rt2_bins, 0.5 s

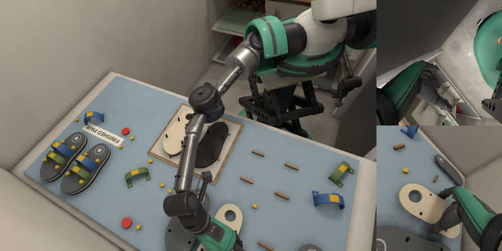R 607 -529 872, 5 -5 -100, 67 74 -1, 93, tips 15 -7 124, 24 100 126, 6 101 125, -10 40 66, -21 39 60. L 12 275 603, -77 -19 -61, -26 -78 57, 96, tips 15 12 123, 21 -106 124, 4 -106 125, -13 -107 122, -28 -104 102. Base. Camera 705 -572 1596, -58 5 -81, 23 97 -10

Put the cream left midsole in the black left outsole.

0 128 128 128 128 128 128 72 127 128 128 128 124 128 129 128 128 128 128 128 128 128 128 128 128 128 128 128 128 0 128 128 128 128 128 128 128 128 128 128 128 128 128 128 128 128 128 128
